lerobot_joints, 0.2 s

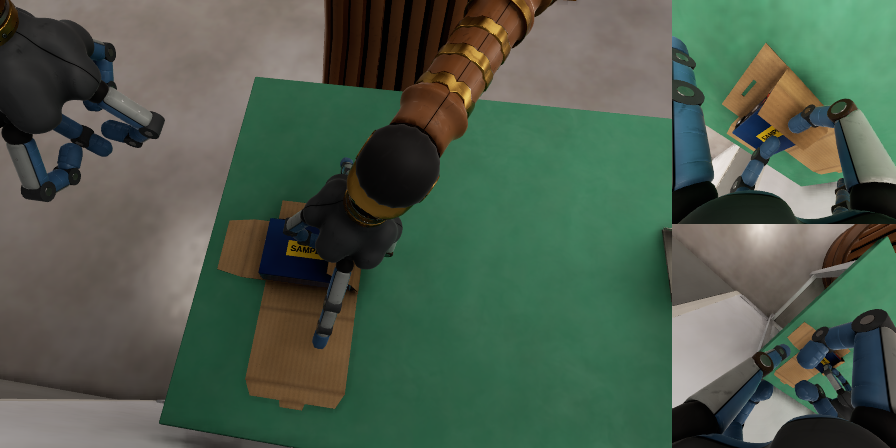R joints 61 79 -117 107 71 -68 -38, 593 -329 264, 0 0 -100, 0 100 0, 15, tips 0 0 179, 34 0 132, 0 34 132, -34 0 132. L joints -12 16 -14 71 18 -80 -66, 614 -49 59, 0 -27 -96, -1 96 -27, 24, tips 0 22 162, 144 0 159, 0 -22 163, -146 0 157. Torso joints 659. Base. Camera 832 14 708, -37 -9 -93, -15 99 -3
{"right_j1.pos": 60.6, "right_j2.pos": 79.3, "right_j3.pos": -116.7, "right_j4.pos": 106.6, "right_j5.pos": 70.8, "right_j6.pos": -68.2, "right_j7.pos": -37.7, "right_grip.pos": 8, "right_thumb_x.pos": 0.0, "right_thumb_y.pos": -0.1, "right_thumb_z.pos": 179.0, "right_index_x.pos": 34.1, "right_index_y.pos": 0.1, "right_index_z.pos": 132.1, "right_middle_x.pos": 0.1, "right_middle_y.pos": 34.3, "right_middle_z.pos": 132.4, "right_ring_x.pos": -34.2, "right_ring_y.pos": 0.0, "right_ring_z.pos": 132.1, "left_j1.pos": -11.8, "left_j2.pos": 15.9, "left_j3.pos": -13.6, "left_j4.pos": 71.4, "left_j5.pos": 18.1, "left_j6.pos": -80.1, "left_j7.pos": -66.2, "left_grip.pos": 12, "left_thumb_x.pos": 0.0, "left_thumb_y.pos": 21.8, "left_thumb_z.pos": 162.4, "left_index_x.pos": 144.0, "left_index_y.pos": 0.2, "left_index_z.pos": 159.4, "left_middle_x.pos": 0.0, "left_middle_y.pos": -21.9, "left_middle_z.pos": 162.6, "left_ring_x.pos": -146.0, "left_ring_y.pos": 0.4, "left_ring_z.pos": 157.2, "t1.pos": 658.7, "forward.pos": 0.0, "left.pos": 0.0, "turn_left.pos": 0.0}

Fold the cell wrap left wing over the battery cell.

{"right_j1.pos": 60.6, "right_j2.pos": 79.3, "right_j3.pos": -116.7, "right_j4.pos": 106.6, "right_j5.pos": 70.8, "right_j6.pos": -68.2, "right_j7.pos": -37.7, "right_grip.pos": 8, "right_thumb_x.pos": 0.0, "right_thumb_y.pos": -0.7, "right_thumb_z.pos": 178.3, "right_index_x.pos": 33.9, "right_index_y.pos": 0.1, "right_index_z.pos": 132.2, "right_middle_x.pos": 0.2, "right_middle_y.pos": 34.4, "right_middle_z.pos": 132.3, "right_ring_x.pos": -33.9, "right_ring_y.pos": 0.0, "right_ring_z.pos": 132.2, "left_j1.pos": -12.3, "left_j2.pos": 16.2, "left_j3.pos": -13.8, "left_j4.pos": 70.3, "left_j5.pos": 18.3, "left_j6.pos": -79.2, "left_j7.pos": -65.9, "left_grip.pos": 11, "left_thumb_x.pos": 0.0, "left_thumb_y.pos": 21.1, "left_thumb_z.pos": 162.3, "left_index_x.pos": 146.5, "left_index_y.pos": 0.2, "left_index_z.pos": 157.0, "left_middle_x.pos": 0.0, "left_middle_y.pos": -22.1, "left_middle_z.pos": 162.5, "left_ring_x.pos": -146.1, "left_ring_y.pos": 0.4, "left_ring_z.pos": 157.1, "t1.pos": 658.6, "forward.pos": 0.0, "left.pos": -0.2, "turn_left.pos": 0.0}
